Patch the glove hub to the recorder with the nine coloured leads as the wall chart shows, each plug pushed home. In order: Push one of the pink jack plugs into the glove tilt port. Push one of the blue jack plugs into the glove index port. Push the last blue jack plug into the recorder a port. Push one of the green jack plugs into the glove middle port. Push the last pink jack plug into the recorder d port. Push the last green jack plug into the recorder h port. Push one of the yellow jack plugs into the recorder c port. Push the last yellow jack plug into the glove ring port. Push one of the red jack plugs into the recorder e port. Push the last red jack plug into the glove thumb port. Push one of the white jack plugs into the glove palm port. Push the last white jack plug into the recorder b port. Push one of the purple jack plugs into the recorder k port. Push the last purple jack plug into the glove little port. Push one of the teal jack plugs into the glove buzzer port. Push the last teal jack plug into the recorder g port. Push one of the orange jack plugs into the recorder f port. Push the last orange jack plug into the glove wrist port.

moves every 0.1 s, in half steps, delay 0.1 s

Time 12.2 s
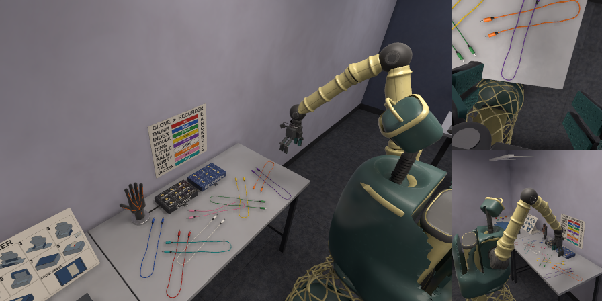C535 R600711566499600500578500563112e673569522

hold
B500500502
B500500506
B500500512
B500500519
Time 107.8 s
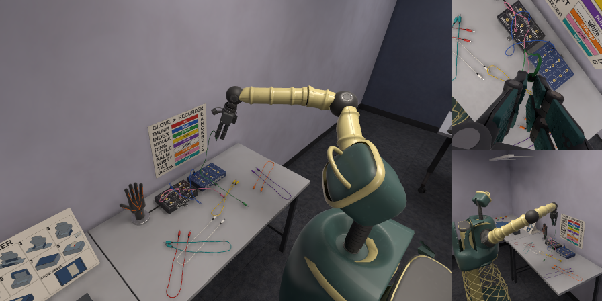C535 R494679542470595504513501599011e625619515

R429580512501504502500e427526511
R427580511501504502500e426528509
R429580512502504504500e426532509
R429580512502504504500e425536507
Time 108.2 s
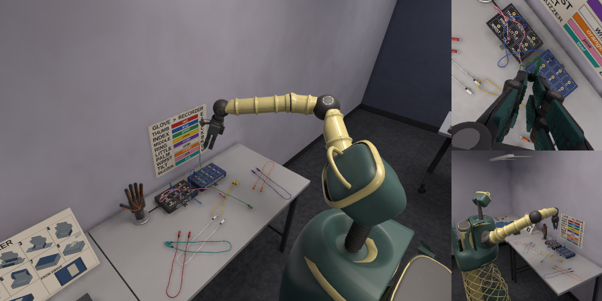C535 R478697545470595504516501599011e608625517

R429580512501504502500e424538503
R429582512503504501500e421542502
R433584510503504501500e425548503
R437584509e431552500
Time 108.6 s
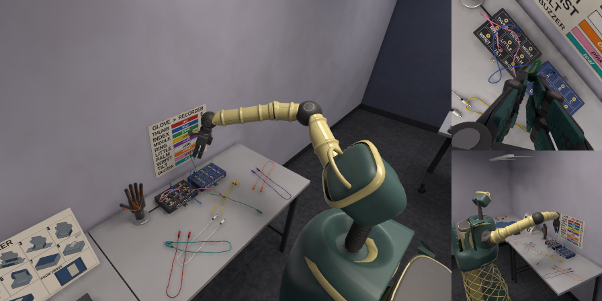C535 R462715548470595505519500598011e591635518

R447586509502502504500
R457584507502504504500
R464576506
R465566504e458546498
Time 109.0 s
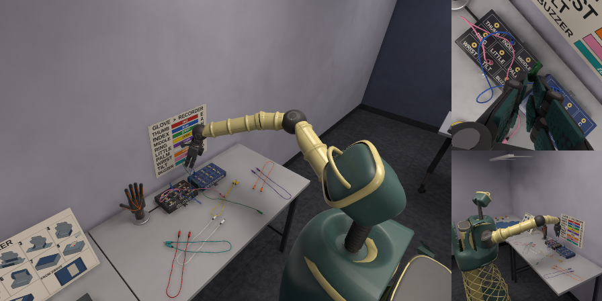C535 R451734550469595506521501598011e579646518

R466560506503502501500e460546497
R466554506
R472546505
R477544503
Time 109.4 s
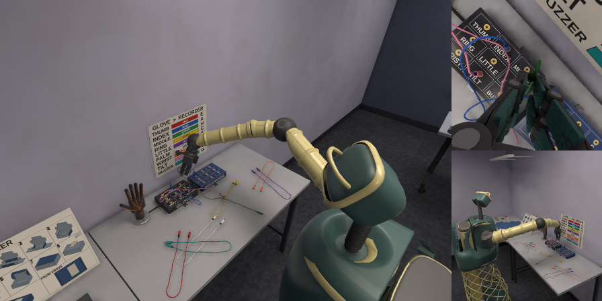C535 R443748551469595507522500598011e570655516

R486542502
R493542499
R498534501
R502526499
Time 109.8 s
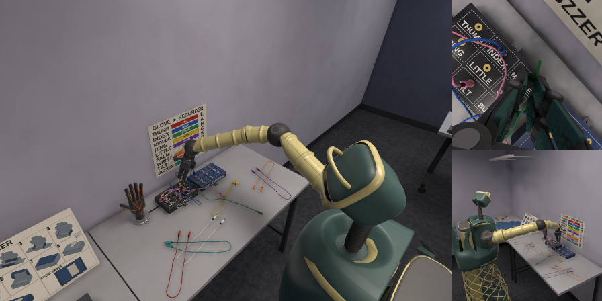C535 R441756551469595507522500598011e566661516

R502516499
R502508499
hold
R499500498
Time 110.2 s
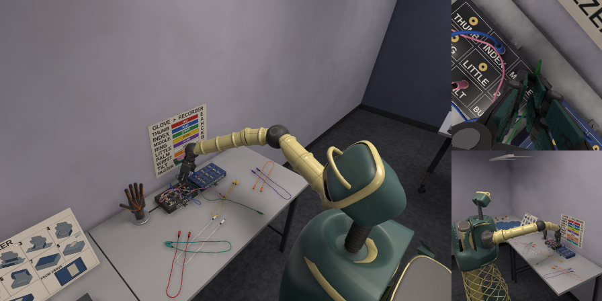C535 R441760551469595507522500598011e566662516

hold
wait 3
R500498500
R501498502
hold
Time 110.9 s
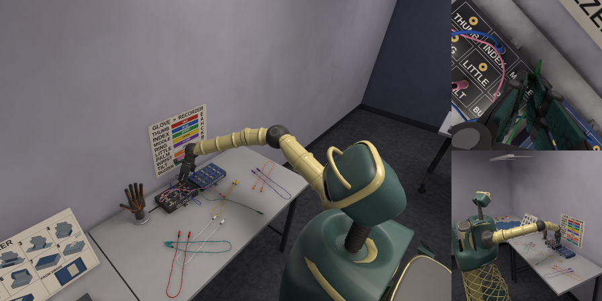C535 R441760552469595507522500598011e566662516

hold
hold
R497504499
R498508501e499512503
R498512501
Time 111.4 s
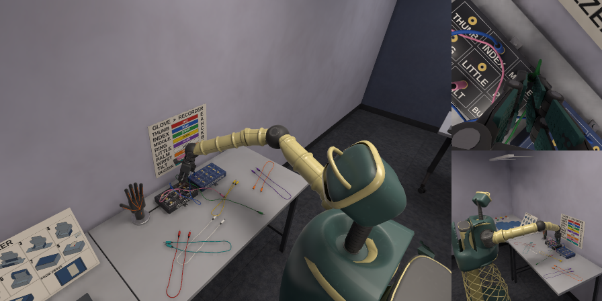C535 R441761552469595507522500598011e566663516

R500512500
R499510498
R499508498
R500506500
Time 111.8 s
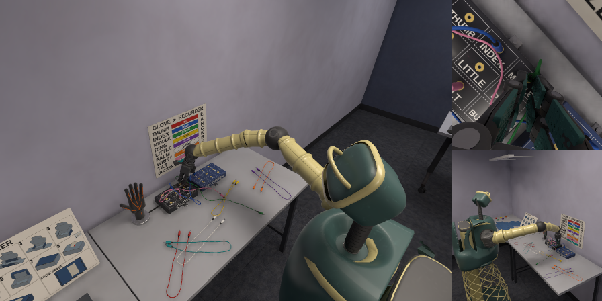C535 R441763552469595507522500598011e565664516

R500506500
R500506500
hold
hold
R500508500
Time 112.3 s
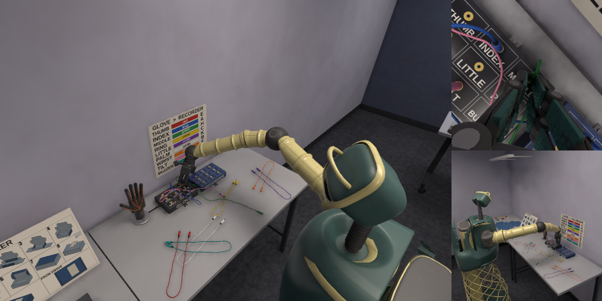C535 R441764552469595507522500598011e565665516

R500516500
R500520500
R500522500
R500524500
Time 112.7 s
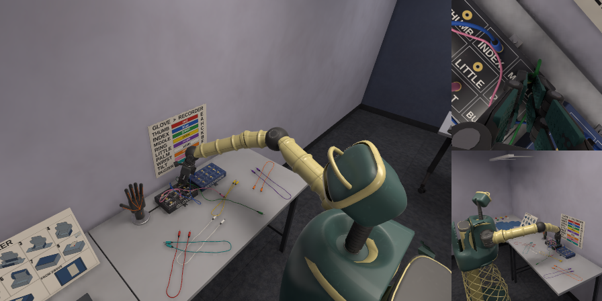C535 R441765552468594508522500598011e565665516

R500524500
hold
R500518500
R500508500
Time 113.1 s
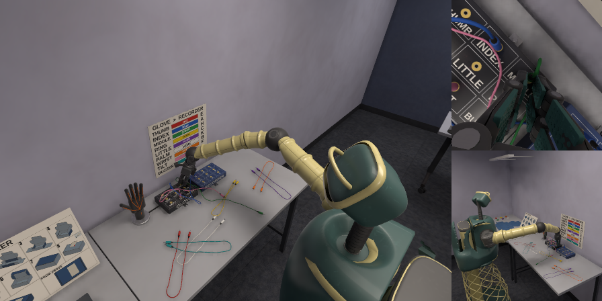C535 R441766552467594508522500598011e565666516

R500500500
hold
hold
R500500500500500500514
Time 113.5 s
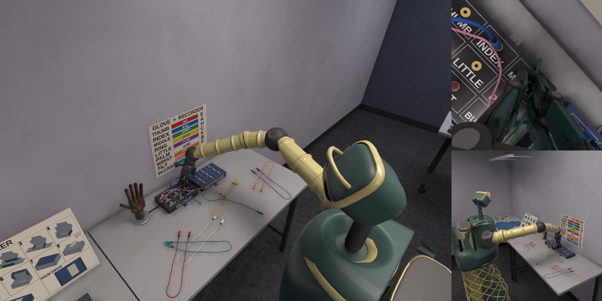C535 R441766552469595507522500598011e565666516

R500500500499500498508
hold
R497498499
hold
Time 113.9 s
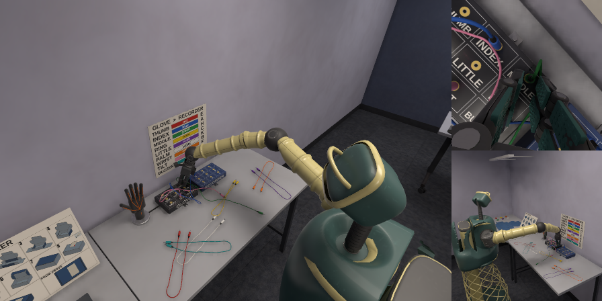C535 R441766552469595507522500598019e565666516

hold
R500496500499500492500
R498488501495500478500
R495484498493500468500
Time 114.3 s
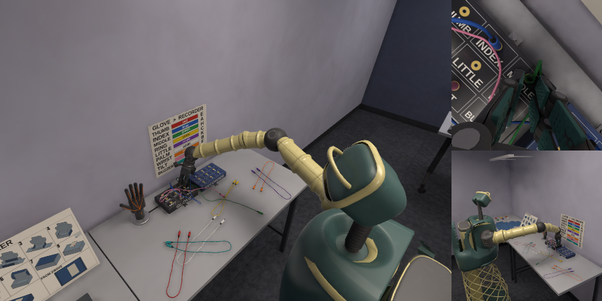C535 R441765552474596506522500598019e560666514

R496482500492500464500
R497486499493502473500
R497492499497502486500
R499498498500500496500
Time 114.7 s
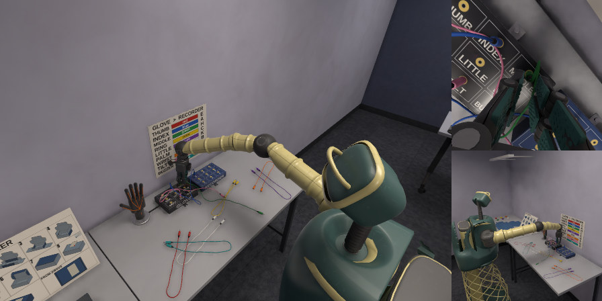C535 R440762552495600501523501597019e549671506

hold
hold
R500500500500500500481
hold
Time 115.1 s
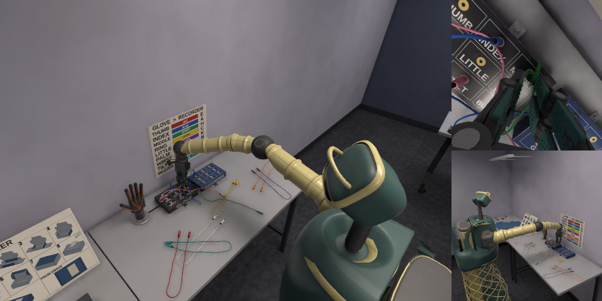C535 R440762552496600501523500597019e548671506

R500500500
hold
hold
R501500502
R500500500
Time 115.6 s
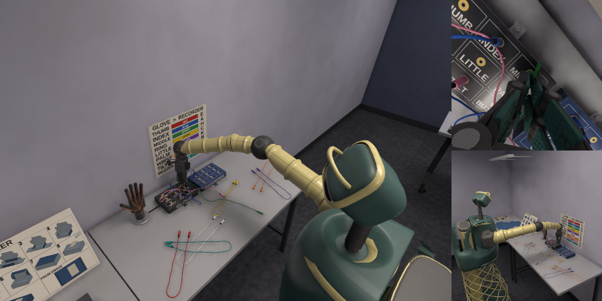C535 R440762552496600501522500597006e548671506

hold
hold
R499506498e501508502
R499514498e502516504
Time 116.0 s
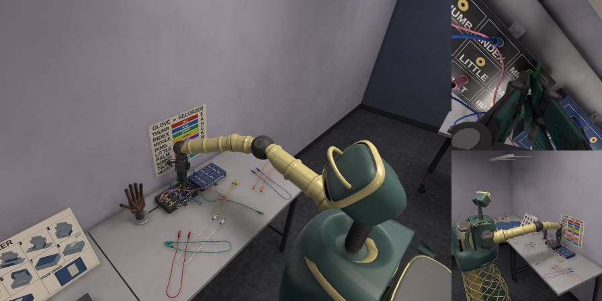C535 R440762552495600501523500597006e548671506

R500520500e498516501
R500522500
R500524500
R500522500
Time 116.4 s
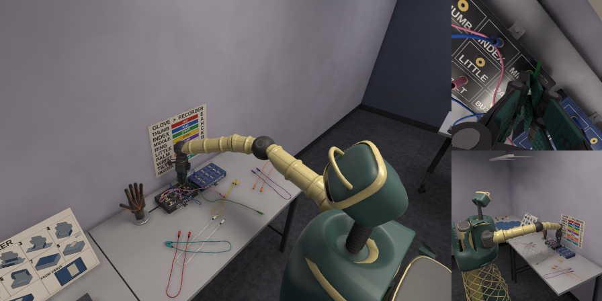C535 R440762552494600501523500597006e549672507

R500512500
R500502500
R499500498
hold
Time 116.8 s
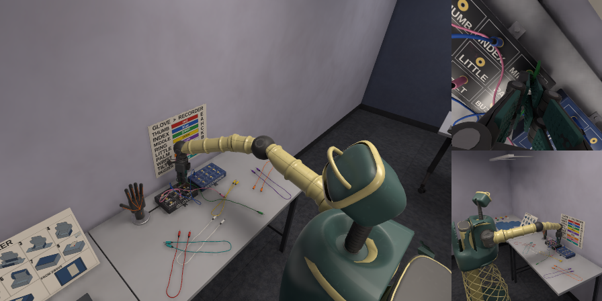C535 R440762552495600501523500597006e549671506

hold
R500500500500500500516
hold
hold
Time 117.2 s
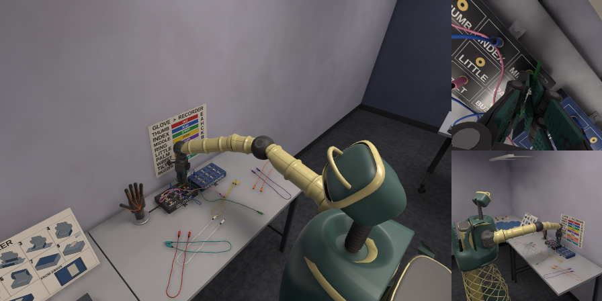C535 R440762552495600501523500597021e549672506

hold
R499492498
R499482498
R500462500
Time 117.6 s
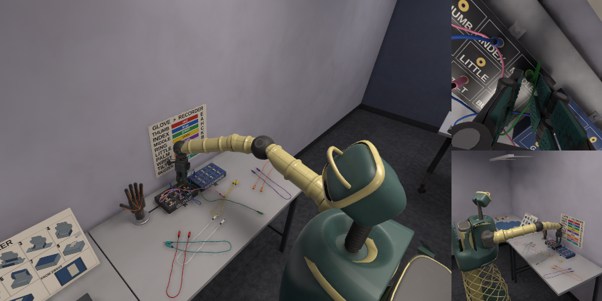C535 R440760552495600501523500597022e549670506

R500440500
R500428500499500498500
R502432499498502496500e505472496
R509450496497506493512
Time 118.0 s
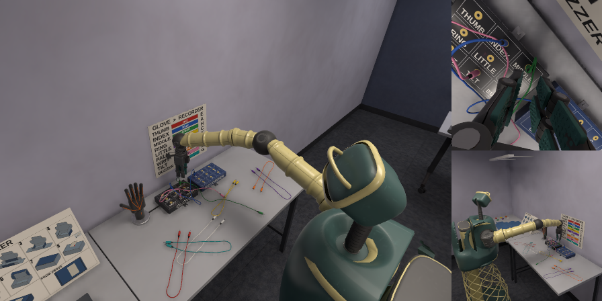C535 R440745552497600501524500597022e550663506

R524470495496512484500
R544486491493516479500
R564494487493518479500
R583494487492520480500
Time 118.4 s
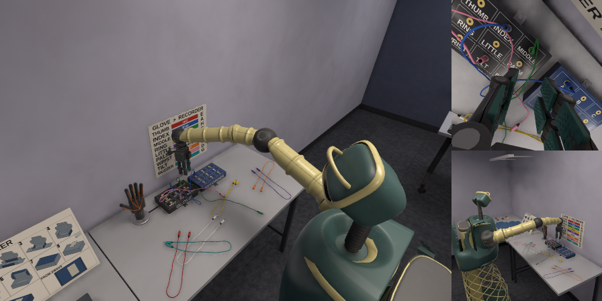C535 R449742550510599497534500594034e552658506

R593494485489520479500e552474526
R600496485489518479516e555474529
R600496485489518479500e557476528
R602494484488520477500e556482527
